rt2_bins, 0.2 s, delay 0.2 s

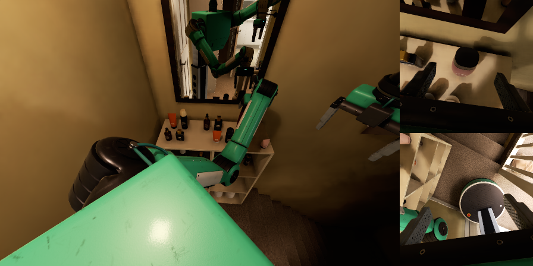R 543 -5 408, 5 1 -100, -16 -99 -2, 110. L 742 369 216, 40 42 -81, 72 -69 -1, 89. Camera 110 61 672, 46 53 -72, 75 -66 0

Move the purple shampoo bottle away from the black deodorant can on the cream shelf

0 128 128 128 128 128 128 0 136 136 106 129 127 132 59
